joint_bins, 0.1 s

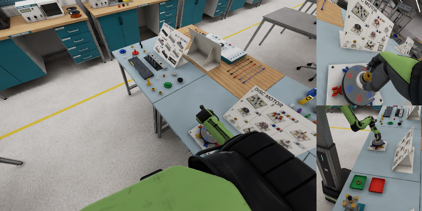R joints -15 35 98 -103 123, 263 -467 106, -2 -5 -100, -49 -87 5, 40, tips 15 19 124, 24 75 125, 6 74 125, -10 41 65. Torso joints 897. Base. Head -22 56. Camera 117 -27 840, 52 -21 -83, -38 -93 0

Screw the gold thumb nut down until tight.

123 131 132 137 120 107 128 128 128 128 128 128 128 128 128 128 128 128 128 128 128 128 128 128
